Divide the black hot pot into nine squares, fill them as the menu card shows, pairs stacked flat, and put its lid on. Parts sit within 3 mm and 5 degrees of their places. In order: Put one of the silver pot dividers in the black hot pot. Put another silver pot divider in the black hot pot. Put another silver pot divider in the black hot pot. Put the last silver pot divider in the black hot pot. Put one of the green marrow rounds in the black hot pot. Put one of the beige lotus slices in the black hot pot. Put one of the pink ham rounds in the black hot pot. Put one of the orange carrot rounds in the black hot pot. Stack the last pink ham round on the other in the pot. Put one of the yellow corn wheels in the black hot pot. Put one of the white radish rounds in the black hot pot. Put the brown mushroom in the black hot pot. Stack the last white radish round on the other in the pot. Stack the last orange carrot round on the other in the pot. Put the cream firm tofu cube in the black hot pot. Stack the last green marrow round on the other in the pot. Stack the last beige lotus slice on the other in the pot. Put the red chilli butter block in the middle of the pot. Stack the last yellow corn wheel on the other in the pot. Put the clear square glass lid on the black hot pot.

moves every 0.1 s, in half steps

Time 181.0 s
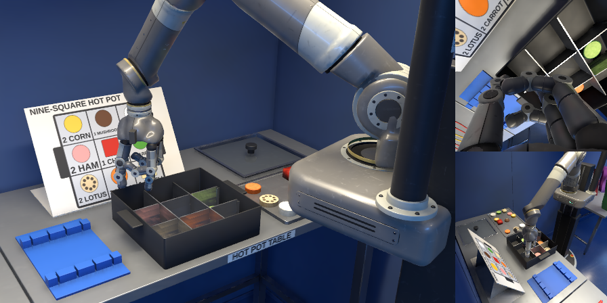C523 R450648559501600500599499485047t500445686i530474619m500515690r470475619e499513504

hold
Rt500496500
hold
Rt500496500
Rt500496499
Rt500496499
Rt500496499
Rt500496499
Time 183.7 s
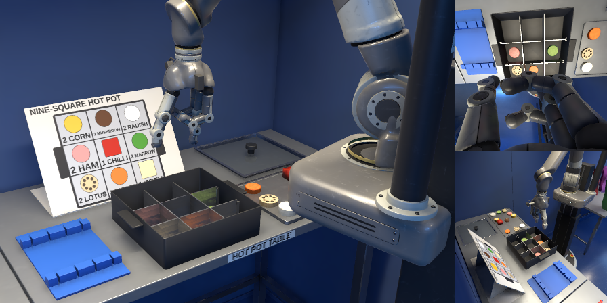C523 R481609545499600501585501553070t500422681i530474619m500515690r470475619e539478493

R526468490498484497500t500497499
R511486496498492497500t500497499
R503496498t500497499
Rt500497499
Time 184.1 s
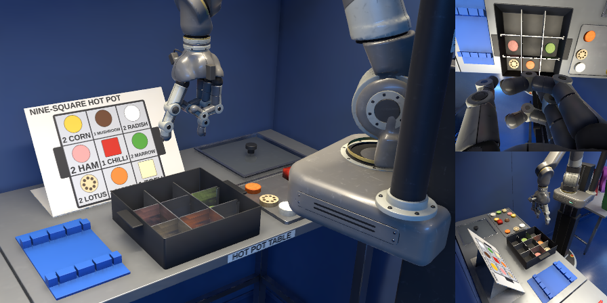C523 R485605543500600500580500559072t500419680i530474619m500515690r470475619e545476491

Rt500497499
Rt500497499
Rt500497499
Rt500497499
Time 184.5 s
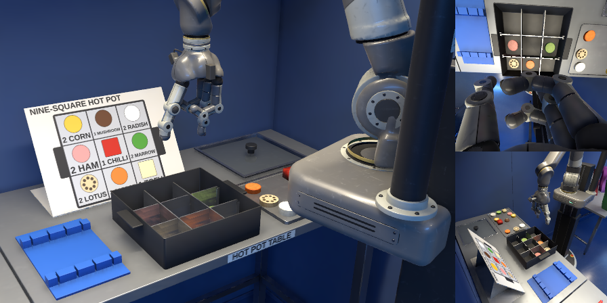C523 R485605543500600500581500559077t500415678i530474619m500515690r470475619e544476491

R500500500t500497499
Rt500499500
Rt500499500
Rt500499500
Rt500502501
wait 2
Rt500503501
Rt500503501
Rt500503501
Rt500503501
Rt500503501
Rt500503501
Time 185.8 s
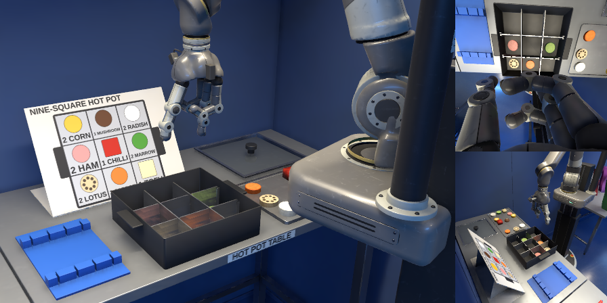C523 R485605543500600500581500559072t500419680i530474619m500515690r470475619e544476491

Rt500503501
R500502500t500507502
R503512498500494500500t500507502
R510524497500486500500t500507502
R514540497500476500500t500506502
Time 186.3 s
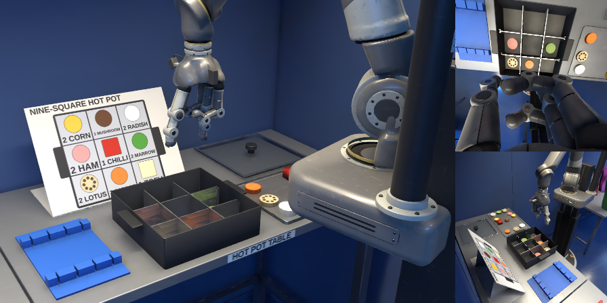C523 R486608543500600500576500565065t500426682i530474619m500515690r470475619e544477492

R517554497500470500500t500506502
R520560495502466499500t500507502
R519560494502464499500t500507502
R518562492501464502500t500507501
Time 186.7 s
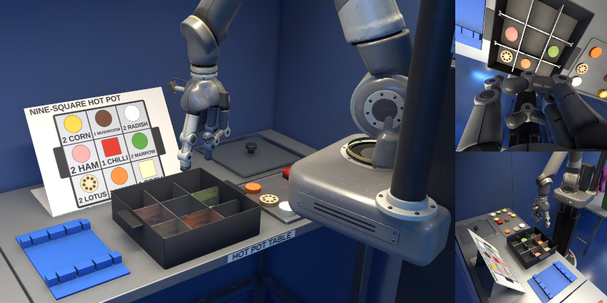C523 R490620542501600500559499581059t500432684i530474619m500515690r470475619e539479495

R518564492501466502500t500507501
R519562494502466499500t500507501
R519562494502466499500t500506501
R518560492501466502500t500506501
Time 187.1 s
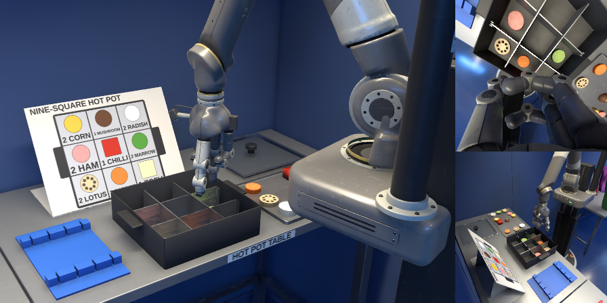C523 R494636540501600501532498595051t500440686i530474619m500515690r470475619e533483501

R518558495501466502500t500506501
R514546497501474502500t500506501
R510530497500484500500t500506501
R503514498500492500500t500506501
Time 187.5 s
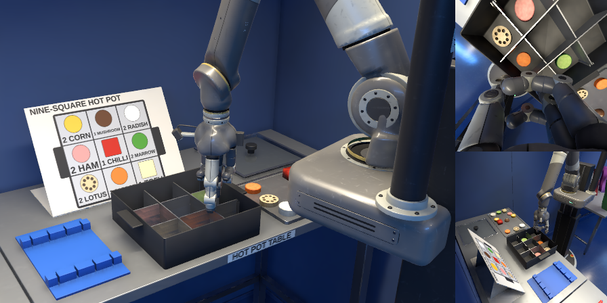C523 R497645539501600502515498599044t500447687i530474619m500515690r470475619e529487507

Rt500507501
Rt500507500
Rt500507500
Rt500506500
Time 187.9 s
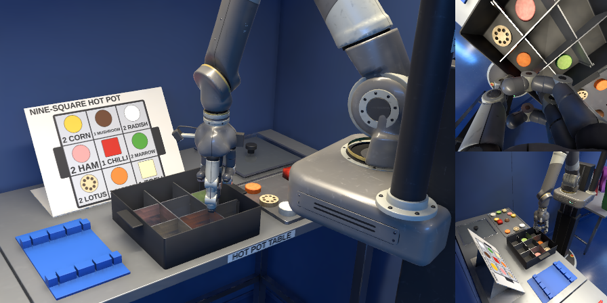C523 R497645539501600502515498599037t500454687i530474619m500515690r470475619e528487507

Rt500506500
Rt500506500
Rt500506500
Rt500503500
Rt500503500
